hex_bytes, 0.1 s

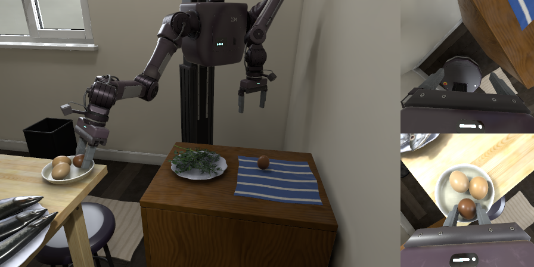R -353 415 727, -34 90 -27, -71 -6 71, 40. L 219 377 1119, 0 100 0, -83 0 -56, 110. Camera 1192, 0 41 91, 100 0 0

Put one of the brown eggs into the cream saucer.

80080080080080080080E800800800800800800000
